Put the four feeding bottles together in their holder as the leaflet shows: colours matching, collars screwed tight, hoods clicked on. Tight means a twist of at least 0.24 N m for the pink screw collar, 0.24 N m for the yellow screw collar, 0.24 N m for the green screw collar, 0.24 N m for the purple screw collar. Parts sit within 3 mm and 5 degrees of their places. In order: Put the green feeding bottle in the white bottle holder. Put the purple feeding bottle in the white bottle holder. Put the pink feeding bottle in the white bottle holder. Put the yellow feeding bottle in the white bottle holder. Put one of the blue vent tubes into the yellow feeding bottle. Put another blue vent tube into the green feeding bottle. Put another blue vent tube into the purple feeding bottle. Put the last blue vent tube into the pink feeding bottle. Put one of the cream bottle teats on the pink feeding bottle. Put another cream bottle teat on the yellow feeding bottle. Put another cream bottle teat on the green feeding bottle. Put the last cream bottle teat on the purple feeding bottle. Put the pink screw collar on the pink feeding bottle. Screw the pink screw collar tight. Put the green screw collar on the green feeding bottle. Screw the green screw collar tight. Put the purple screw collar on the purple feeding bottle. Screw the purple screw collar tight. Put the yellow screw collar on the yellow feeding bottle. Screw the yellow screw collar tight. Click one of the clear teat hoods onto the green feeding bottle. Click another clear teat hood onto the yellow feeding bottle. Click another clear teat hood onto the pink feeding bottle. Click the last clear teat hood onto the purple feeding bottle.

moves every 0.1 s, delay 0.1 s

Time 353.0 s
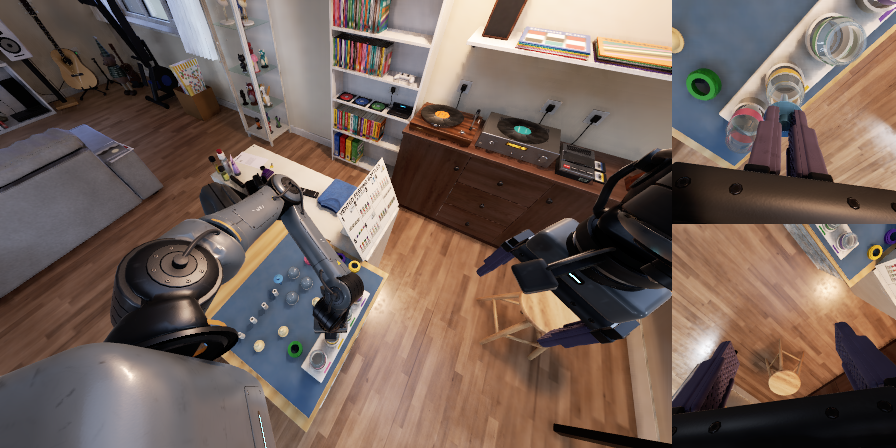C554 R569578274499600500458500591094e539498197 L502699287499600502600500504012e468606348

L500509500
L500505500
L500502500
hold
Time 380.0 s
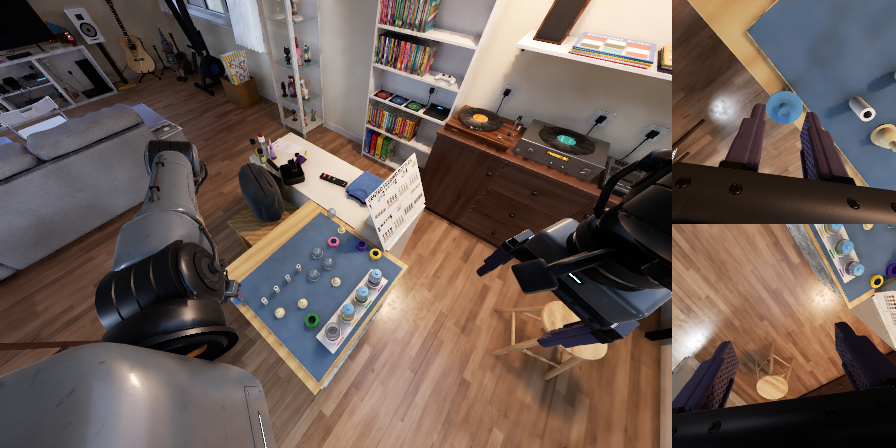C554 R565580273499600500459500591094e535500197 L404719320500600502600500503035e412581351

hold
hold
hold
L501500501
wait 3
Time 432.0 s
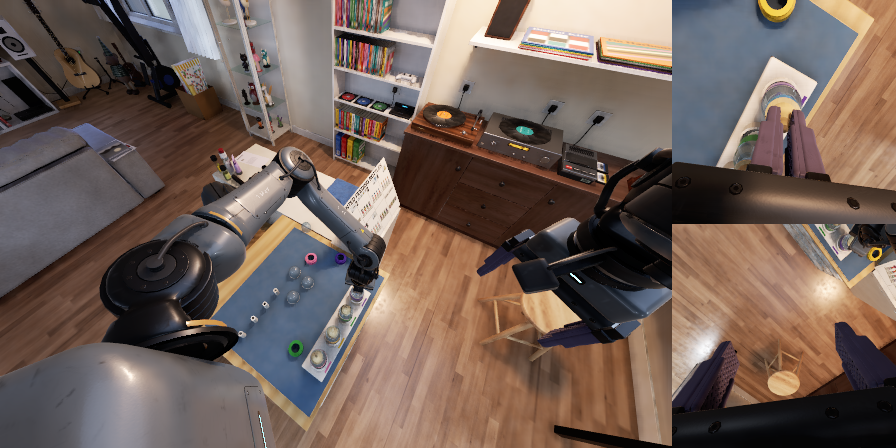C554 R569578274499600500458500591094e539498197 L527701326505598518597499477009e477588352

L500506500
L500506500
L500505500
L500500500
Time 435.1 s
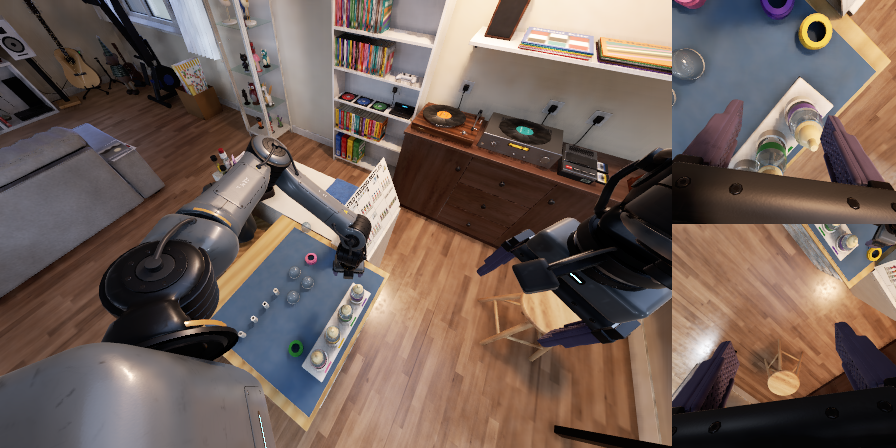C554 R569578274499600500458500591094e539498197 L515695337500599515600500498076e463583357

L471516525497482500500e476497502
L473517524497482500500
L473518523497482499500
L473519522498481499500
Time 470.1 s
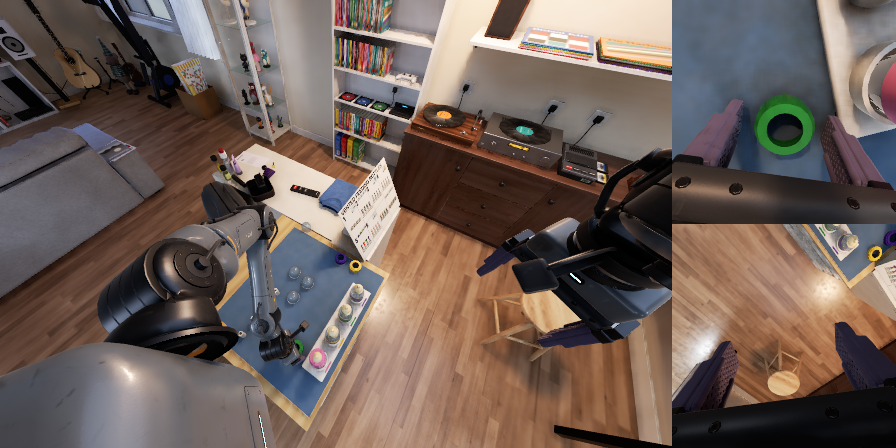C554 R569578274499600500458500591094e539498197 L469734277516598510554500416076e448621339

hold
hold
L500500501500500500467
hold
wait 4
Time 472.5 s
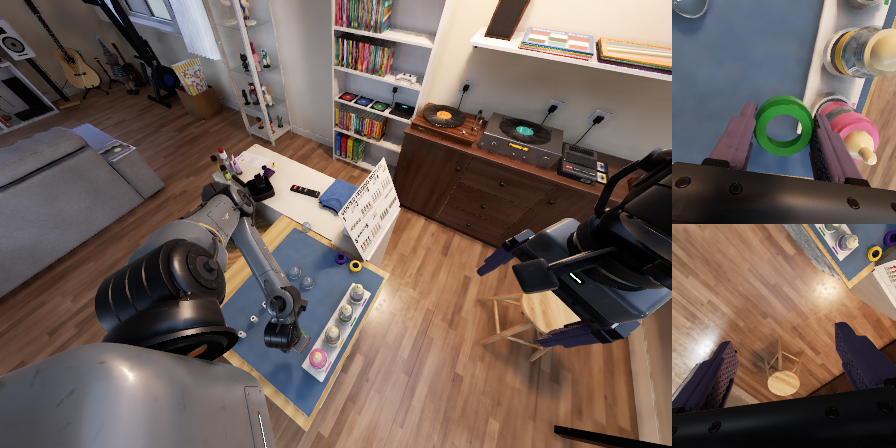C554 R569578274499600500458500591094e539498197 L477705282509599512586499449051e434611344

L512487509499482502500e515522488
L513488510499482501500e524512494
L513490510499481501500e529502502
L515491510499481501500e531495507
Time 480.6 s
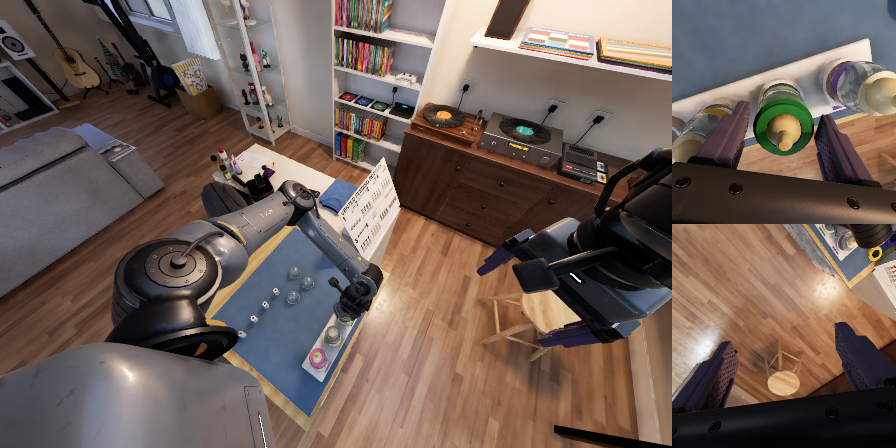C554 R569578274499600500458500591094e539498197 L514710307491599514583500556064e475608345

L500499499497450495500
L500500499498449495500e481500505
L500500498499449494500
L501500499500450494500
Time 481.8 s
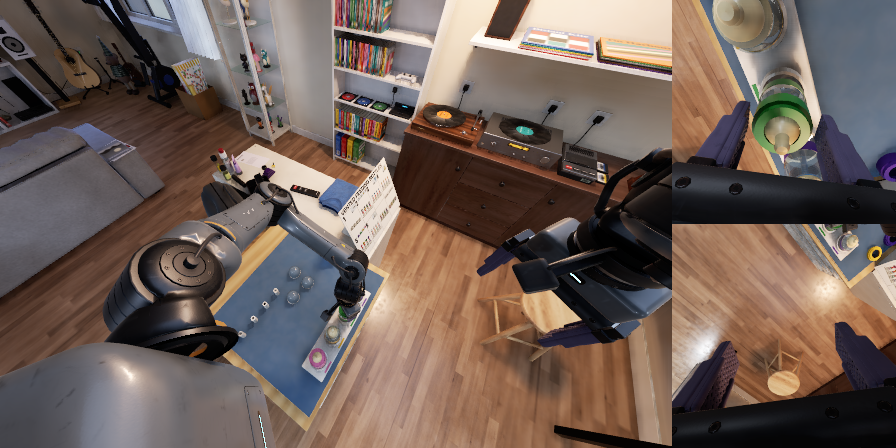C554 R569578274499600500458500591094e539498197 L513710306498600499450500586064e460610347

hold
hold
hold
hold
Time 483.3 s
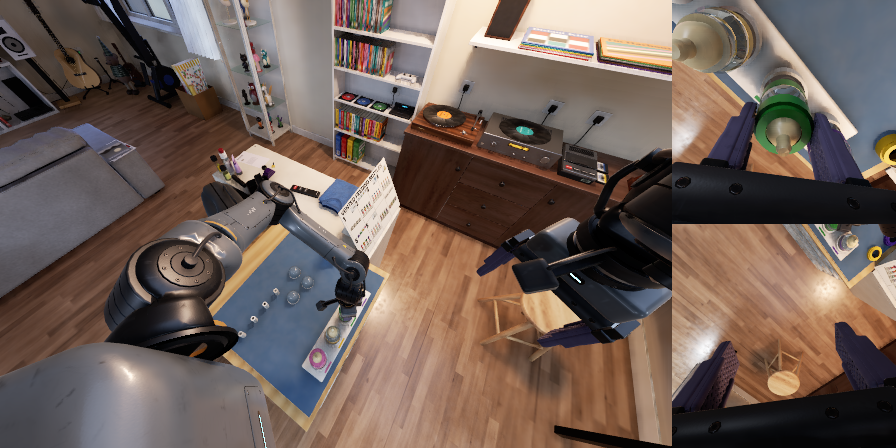C554 R569578274499600500458500591094e539498197 L513710307498600500497500600052e462609347

L500503500500545500500
L500503499500546500500
L499503499500546500500
L499503499500546500500
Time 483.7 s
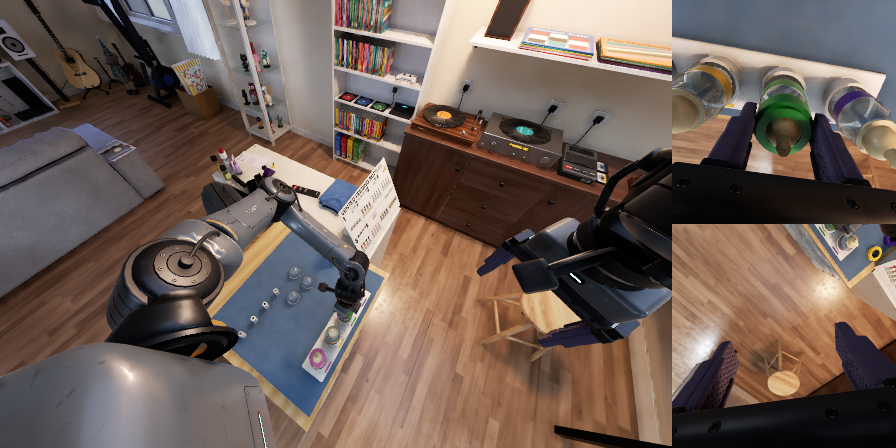C554 R569578274499600500458500591094e539498197 L514710307498600501561500579052e463607348

L499504499500546500500
L499504499500546500500
L499503499500546501500
L499503499500545501500
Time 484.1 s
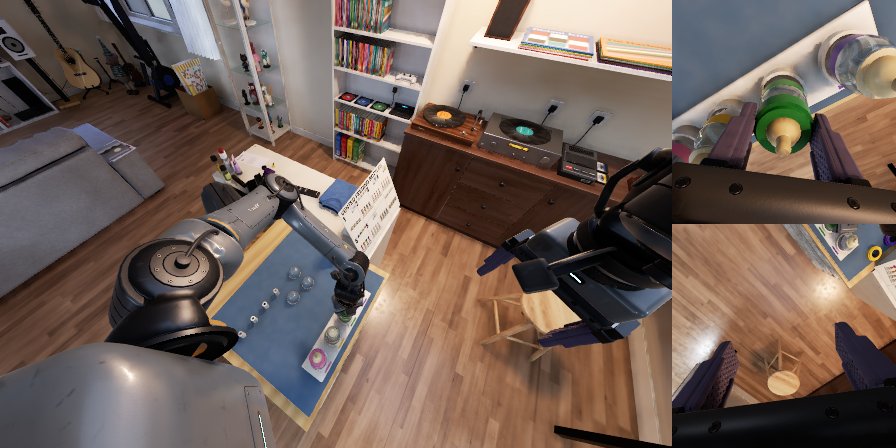C554 R569578274499600500458500591094e539498197 L515711307500600502598500521052e465605349

L498504499500545500500
L498504499500546500500
L498504499500546501500
L498504499500546501500
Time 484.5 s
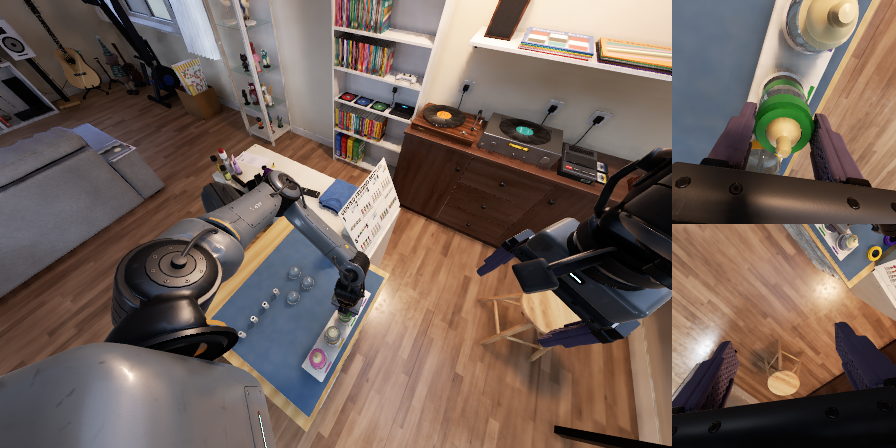C554 R569578274499600500458500591094e539498197 L515711306501600502589500454052e467603350

L497503499500546500500
L497504499500545500500
L497504500500545501500
L497504500500546501500
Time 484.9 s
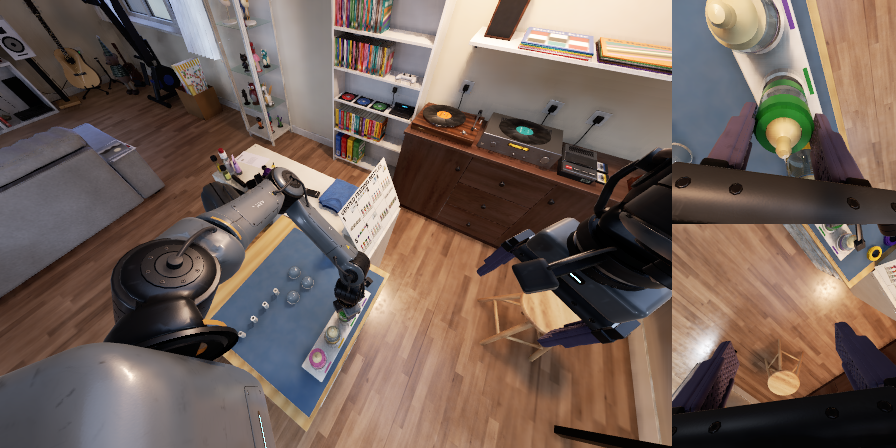C554 R569578274499600500458500591094e539498197 L515711305502600501539500408052e469601350

L497504500500546500500
L497504500501546500500
L497504500501546500500
L498503500501546501500
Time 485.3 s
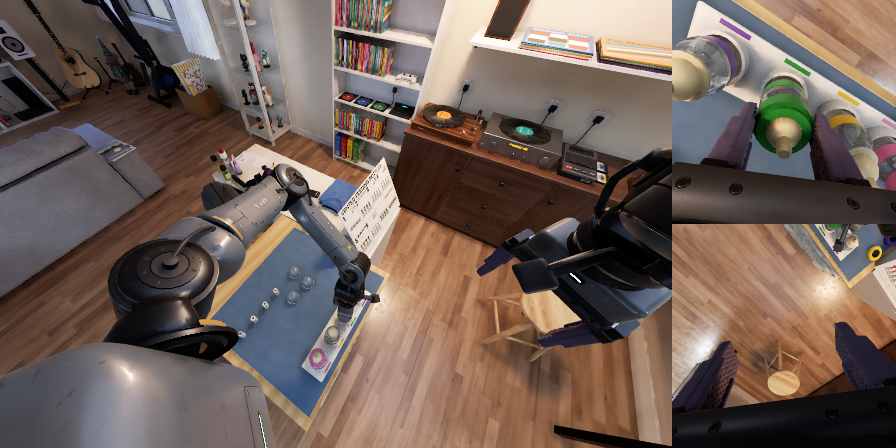C554 R569578274499600500458500591094e539498197 L515711304502600499471500404052e472598350

L498504501500545501500
L498504501500545500500
L498504501501546500500
L498503501501543500500
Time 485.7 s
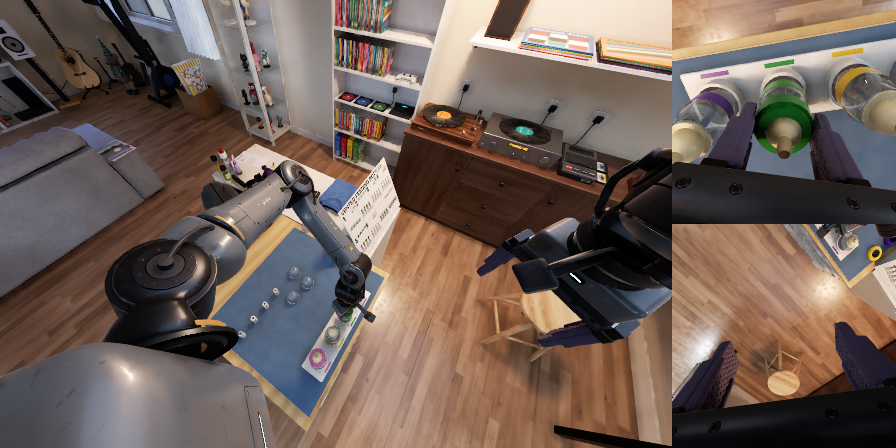C554 R569578274499600500458500591094e539498197 L514711304501600498417500445052e475596351

L498503501500535500500
L498504501500526500500
L499504501501514500500
hold
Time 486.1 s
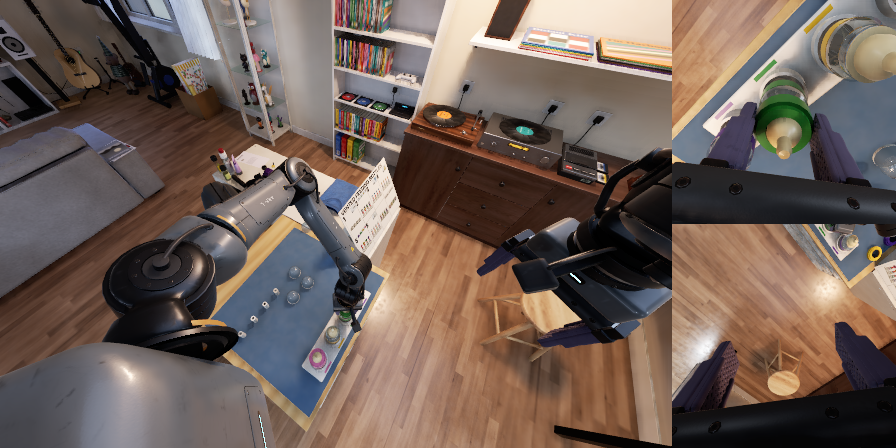C554 R569578274499600500458500591094e539498197 L513711305500600497400500495052e478594350

hold
L500500500500500500500
hold
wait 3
L500500500500500500515
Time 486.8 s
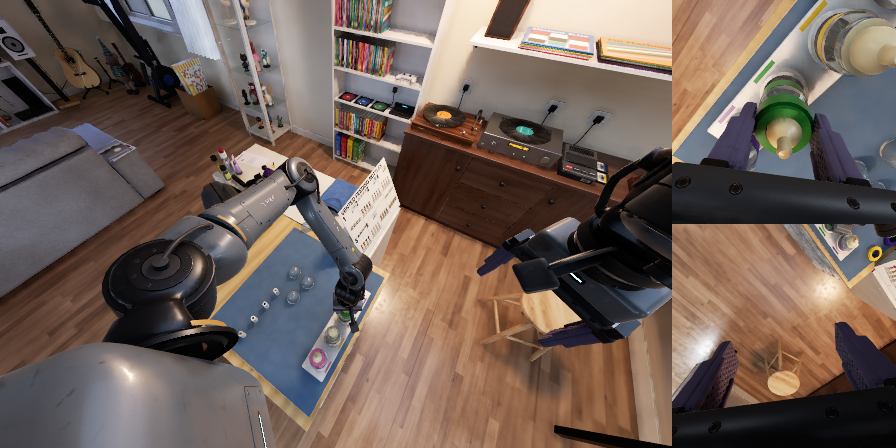C554 R569578274499600500458500591094e539497197 L513711305500600498400500499052e478594350

L500500500500500500512
hold
hold
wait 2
L499500500500493500500
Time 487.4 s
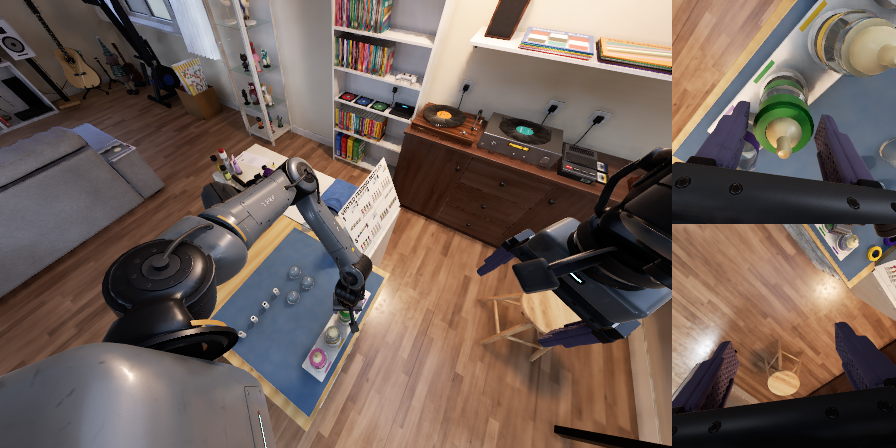C554 R569578274499600500458500591094e539498197 L513711305500600498400500499064e478594350

L499501501500478500500
L499501501500464500500
L499500501500454500500
L500500500500448500500
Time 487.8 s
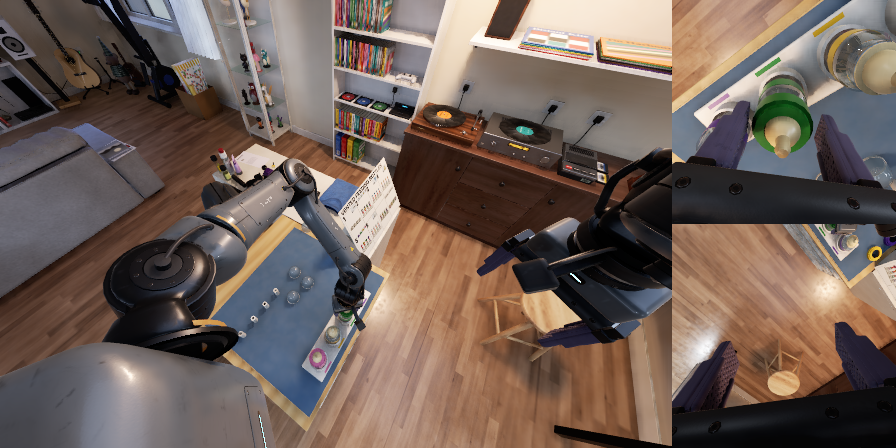C554 R569578274499600500458500591094e539498197 L513711305501600498409500459064e475596351

L500500500500446500500
L500500500500446500500
L500500499500447500500e495506499
L500500499500447500500
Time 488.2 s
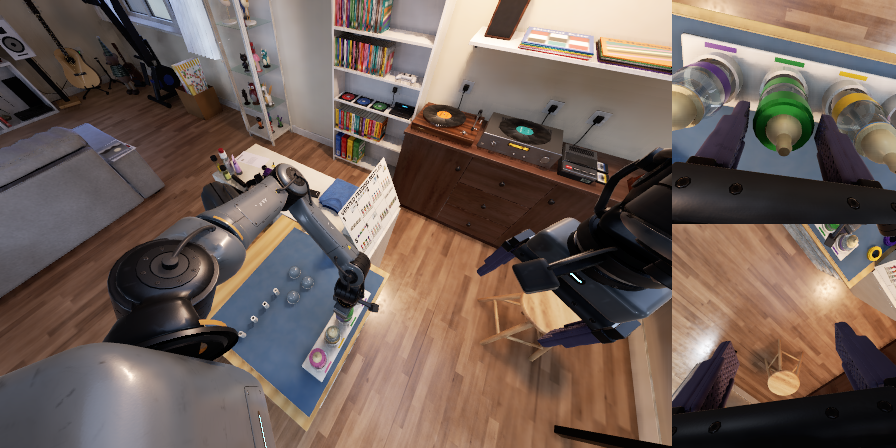C554 R569578274499600500458500591094e539498197 L514711305502600499458500409064e471599350

L501500500500447500500
L500500500501446500500
L500500500501446500500
L499500500500447500500
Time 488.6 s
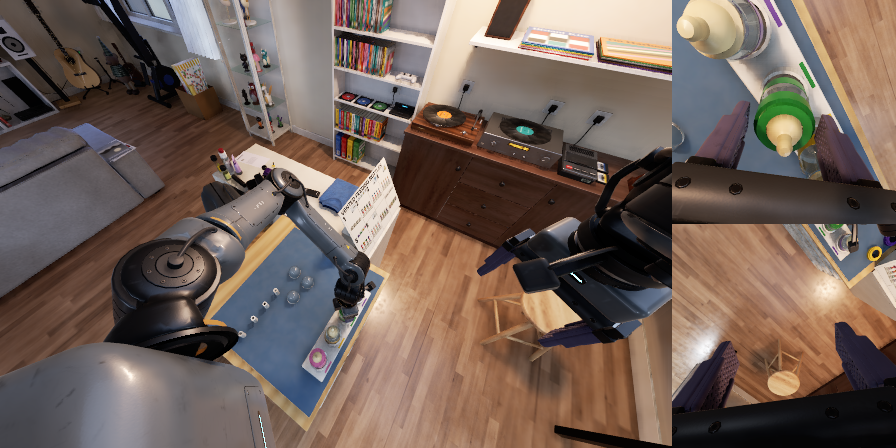C554 R569578274499600500458500591094e539497197 L515711305502600501538500408064e468602350

L500500501500446500500
L500500500500446500500e495505498
L500500499500447500500
L501500500500447500500
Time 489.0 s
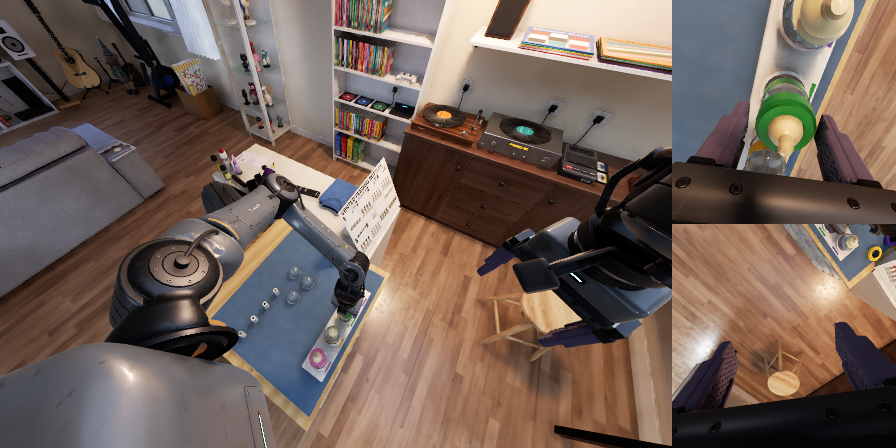C554 R569578274499600500458500591094e539497197 L515711306501600502594500466064e465605349

L500501500500447500500
L500500500500446500500
L500499500500446500500e495505498
L500500500500447500500
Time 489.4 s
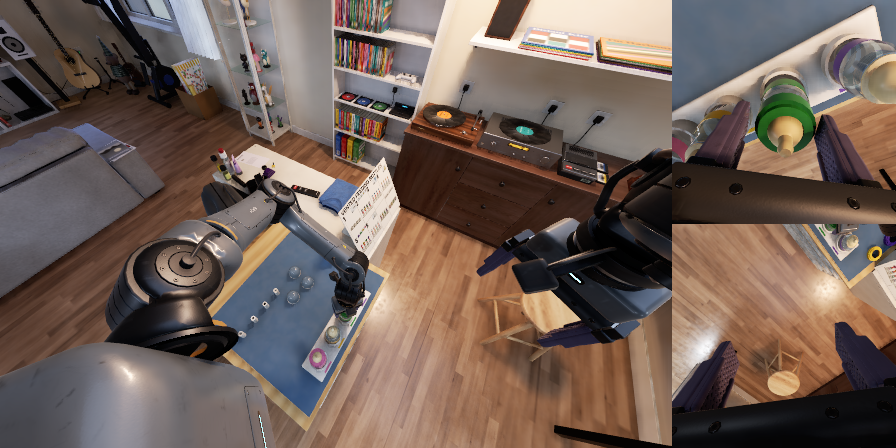C554 R569578274499600500458500591094e539498197 L514711307499600502589500545064e462609347

L500500500500447500500
L500500500500446500500
L500500500500446500500
L500501500500447500500e496505498
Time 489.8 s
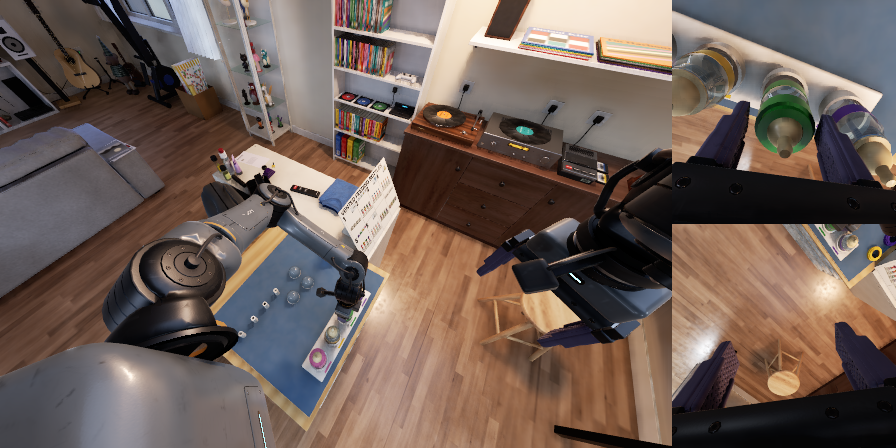C554 R569578274499600500458500591094e539498197 L513711307498600500517500599064e458613346

L500501500500447500500
L501500500500451500500
L500500500500460500500
L500500500500473500500
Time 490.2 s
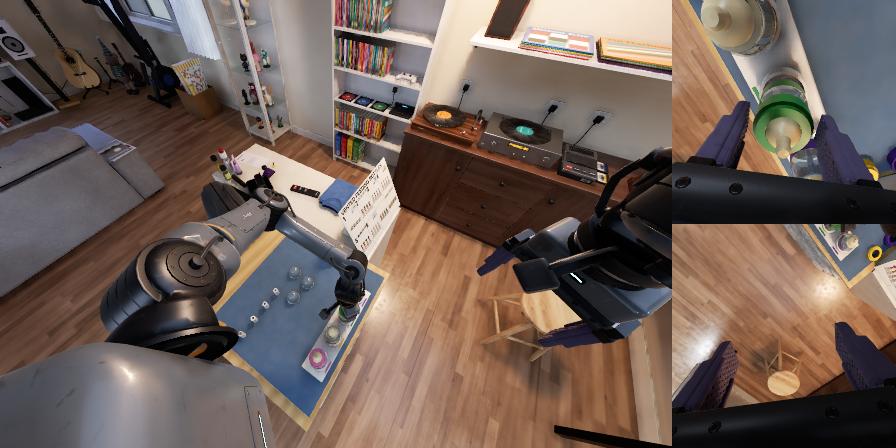C554 R569578274499600500458500591094e539498197 L513711306498600499450500587064e457614345

L500500500500488500500
L500500500500497500500
hold
hold
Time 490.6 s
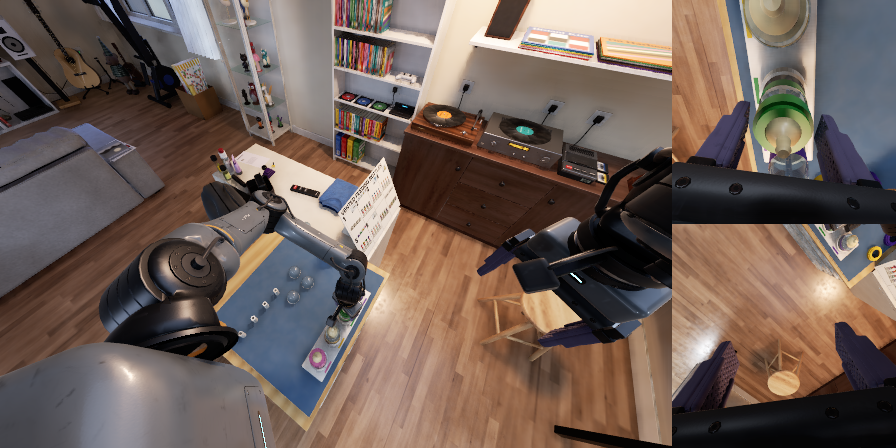C554 R569578274499600500458500591094e539497197 L513711306499600499430500572064e456615344

L500500500500500500479
hold
hold
hold
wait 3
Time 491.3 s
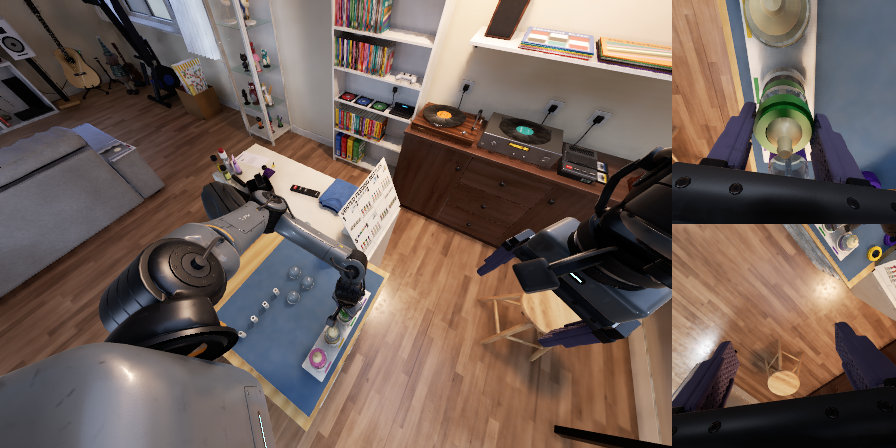C554 R569578274499600500458500591094e539498197 L513711306499600499430500571052e456615344

L500502500
L500503500
L500504500
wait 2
L499504500500507499500
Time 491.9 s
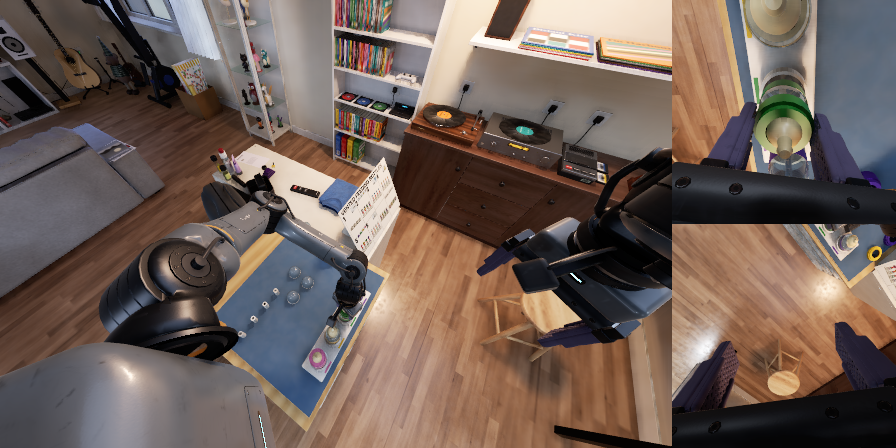C554 R569578274499600500458500591094e539498197 L513711306498600499430500572052e457616344

L499503500500520499500
L499503500500531500500
L500503500500539500500
L499503499500544500500
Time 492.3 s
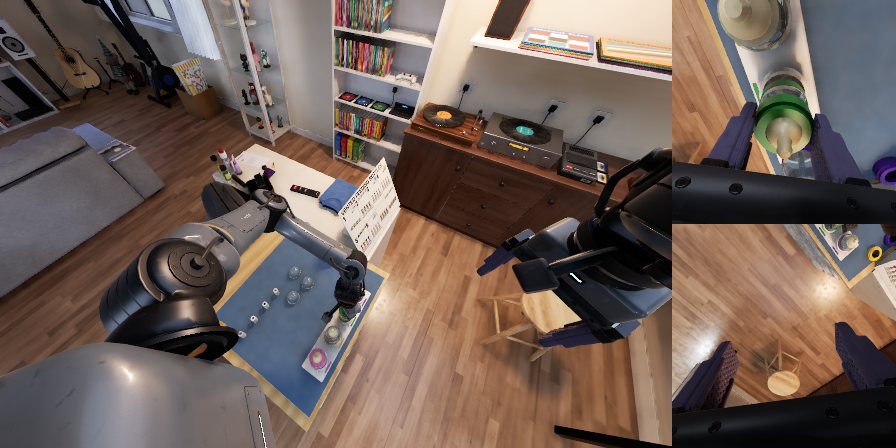C554 R569578274499600500458500591094e539498197 L513711306498600499452500588052e457615344

L499504499500546500500
L499503499500546500500
L499503499499545500500
L499504499499545501500
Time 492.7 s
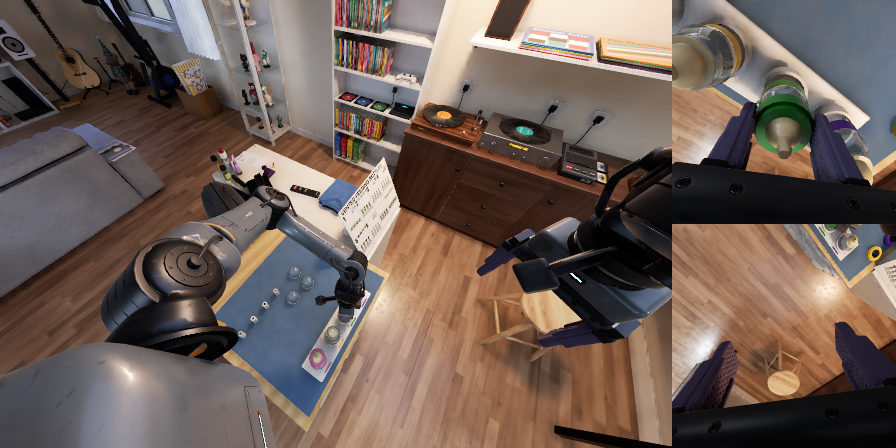C554 R569578274499600500458500591094e539498197 L513711307498600501518499598052e458613346

L499504499500546501500
L499503499500546500500
L499503499500545500500
L499504499500545501500
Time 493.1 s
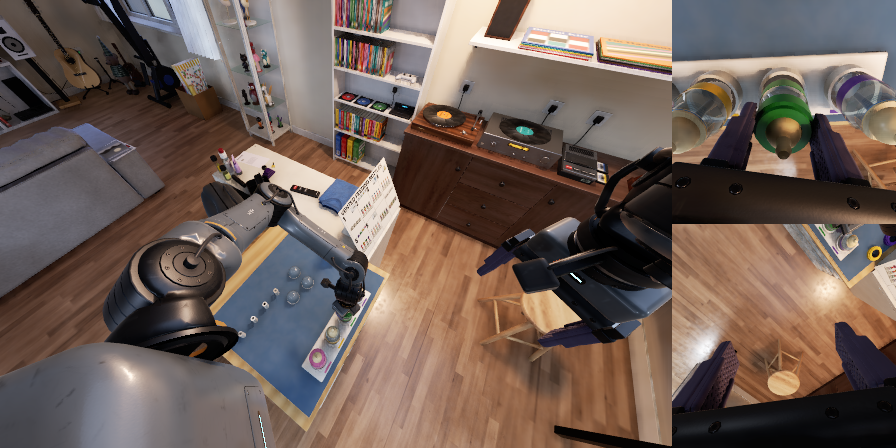C554 R569578274499600500458500591094e539498197 L514711307499600502576500565052e460610347

L499504499500546501500
L498504499500546500500
L498504499500545500500
L498504499500545501500
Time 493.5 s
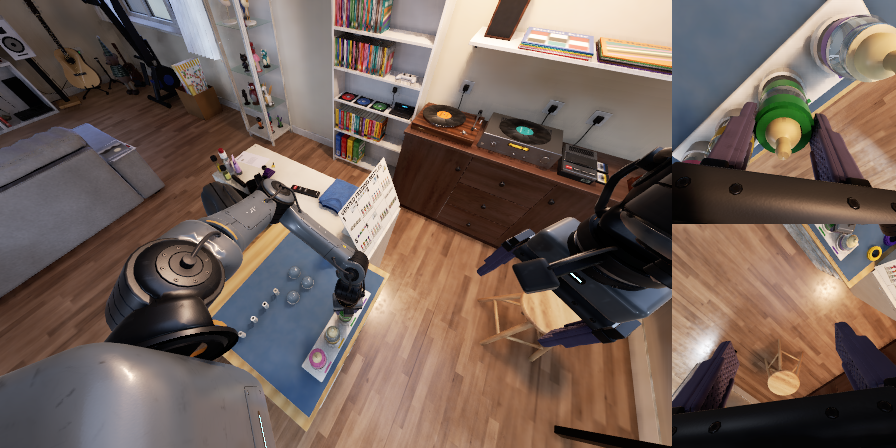C554 R569578274499600500458500591094e539498197 L515711307501600502600499501052e462608348

L498504499500546501500
L498504499500546501500
L498504499501545500500
L498504499501545500500
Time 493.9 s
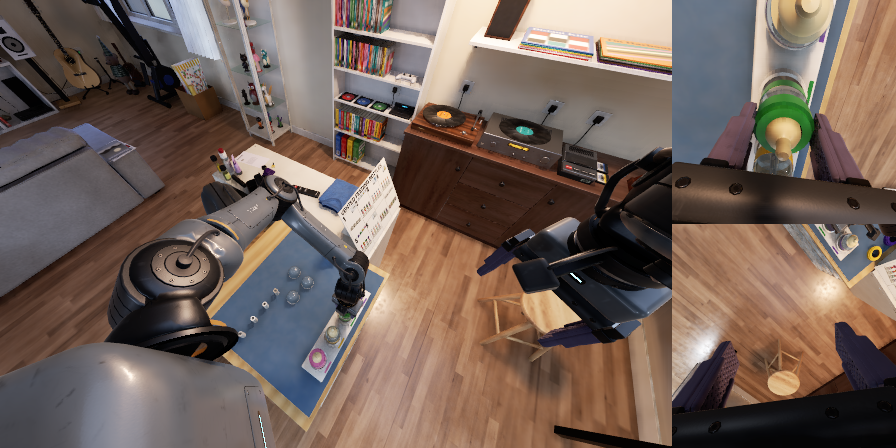C554 R569578274499600500458500591094e539498197 L516711306501600501578500437052e464606349

L498504499500546501500
L498504499500546501500
L497503499500546500500
L497504500500545500500
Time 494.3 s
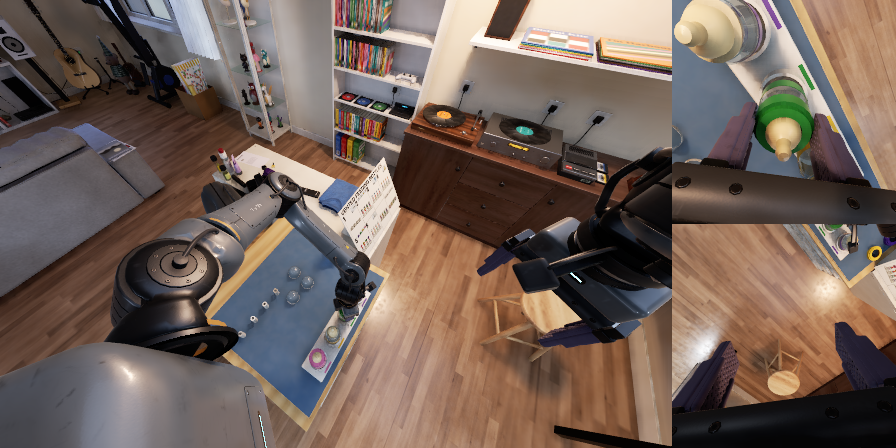C554 R569578274499600500458500591094e539498197 L515711305502600500520500402052e467604349

L498504500500545501500
L498504500501546501500
L498504500501546500500
L498504500500545500500
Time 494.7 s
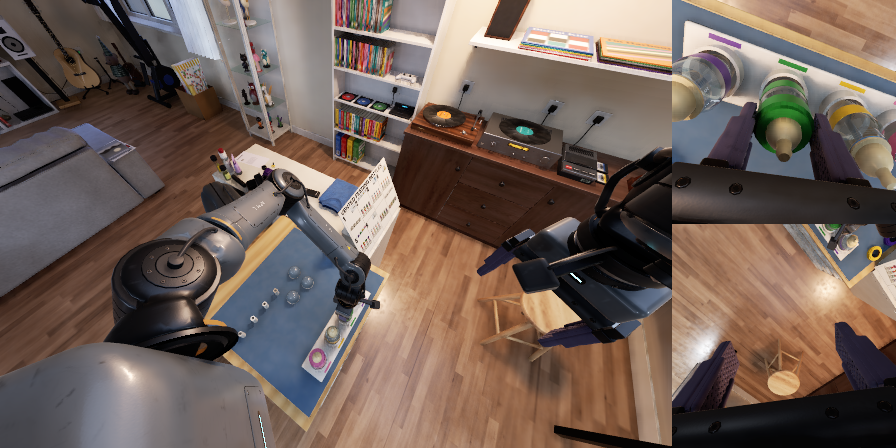C554 R569578274499600500458500591094e539498197 L515711304502600499453500412052e469602350

L498504500500545500500
L498503500501546500500
L498503500501541500500
L499504501500532500500
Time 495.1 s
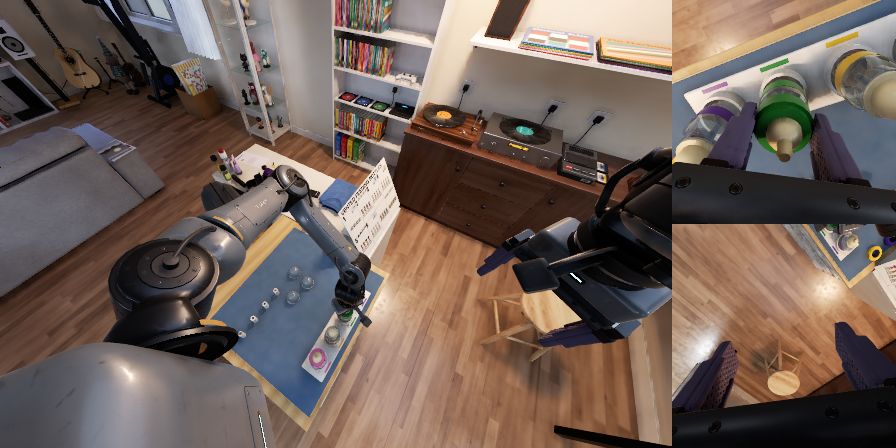C554 R569578274499600500458500591094e539498197 L513711304501600498408500462052e472599350

L499504501500521500500
hold
hold
L500500500500500500500
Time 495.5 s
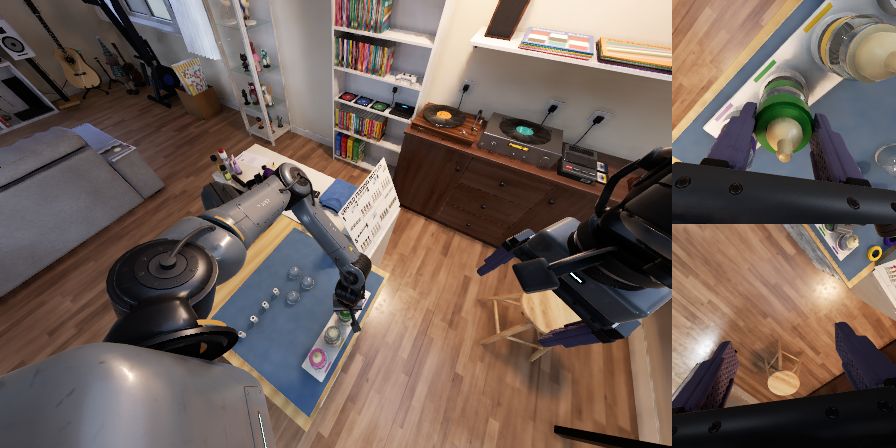C554 R569578274499600500458500591094e539498197 L513712305500600498400500493052e474598350

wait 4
L500500500500500500514
L500500500500500500512
hold
hold
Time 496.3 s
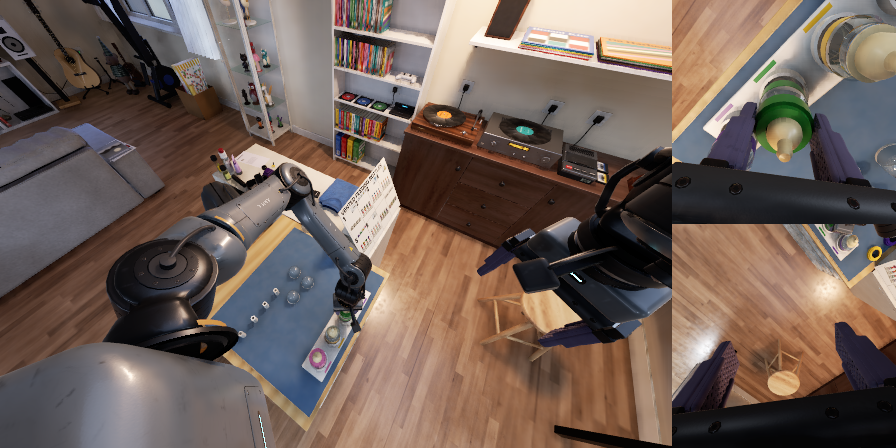C554 R569578274499600500458500591094e539497197 L513711305500600498400500493052e474598350

hold
hold
L500500500500493500500
L499498501500478500500
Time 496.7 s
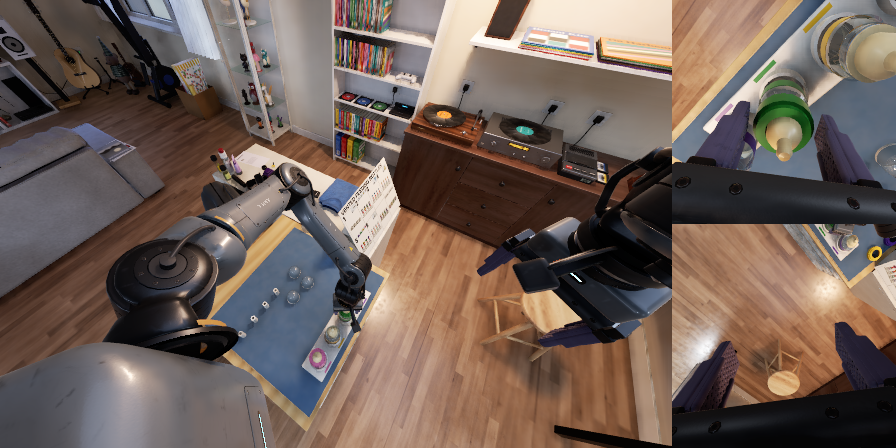C554 R569578274499600500458500591094e539497197 L513711305500600498400500492064e474598350

L498497501501463500500
L499496501501451500500
L500496499500445499500
L500496500500443500500
